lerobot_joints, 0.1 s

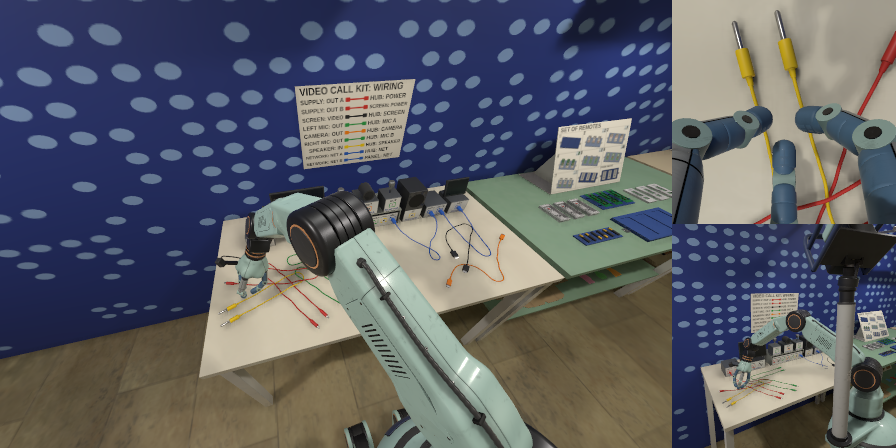R joints -27 51 73 28 52 35, 487 380 69, -18 39 -90, 87 -37 -33, 20, tips 0 -18 147, 16 9 146, -16 9 147. Torso joints 277. Base. Head -14 44. Camera 52 190 731, 70 -17 -69, -24 -97 0
{"j1.pos": -27.0, "j2.pos": 50.6, "j3.pos": 72.7, "j4.pos": 27.9, "j5.pos": 52.1, "j6.pos": 35.0, "grip.pos": 14, "thumb_x.pos": 0.0, "thumb_y.pos": -18.1, "thumb_z.pos": 146.7, "index_x.pos": 15.5, "index_y.pos": 8.9, "index_z.pos": 146.5, "middle_x.pos": -15.7, "middle_y.pos": 9.2, "middle_z.pos": 146.7, "t1.pos": 276.7, "forward.pos": 0.0, "left.pos": 0.0, "turn_left.pos": 0.0, "pan.pos": -14.0, "tilt.pos": 43.9}

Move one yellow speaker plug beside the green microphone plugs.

{"j1.pos": -24.6, "j2.pos": 50.6, "j3.pos": 76.2, "j4.pos": 38.7, "j5.pos": 53.2, "j6.pos": 40.3, "grip.pos": 14, "thumb_x.pos": 0.0, "thumb_y.pos": -18.5, "thumb_z.pos": 146.6, "index_x.pos": 15.9, "index_y.pos": 9.5, "index_z.pos": 147.3, "middle_x.pos": -15.6, "middle_y.pos": 8.9, "middle_z.pos": 147.3, "t1.pos": 276.7, "forward.pos": 0.1, "left.pos": 0.0, "turn_left.pos": 0.0, "pan.pos": -14.0, "tilt.pos": 44.0}
